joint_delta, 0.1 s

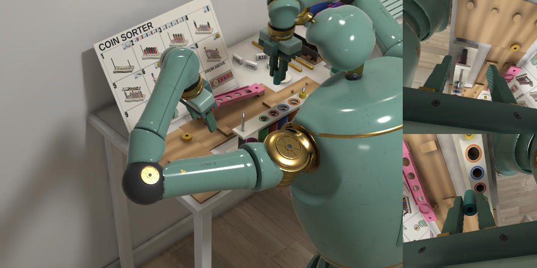R joints 126 17 -78 111 -108 124 145, 391 -23 216, 0 0 -100, -100 0 0, 20. L joints 128 76 -80 130 162 -113 9, 373 250 211, 1 -34 -94, 100 0 0, 55. Torso joints 184. Base. Camera -605 1068 1241, 59 -49 -64, -64 -77 0

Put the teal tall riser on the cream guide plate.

R505432504452498494524497 L500500500500500501499500 B500500500
